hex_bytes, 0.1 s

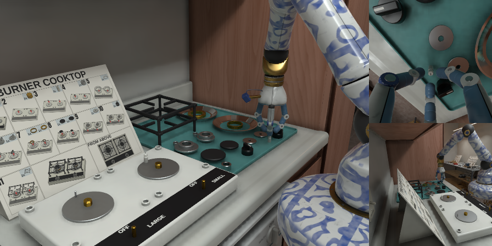R 270 421 1019, 0 100 0, 28 0 96, 23, tips 0 -19 147, 17 10 147, -17 9 146. Base. Camera 472, -1 36 93, 100 2 0

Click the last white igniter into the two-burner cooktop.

80080184E800800800D69800800800800800800800800800800800800
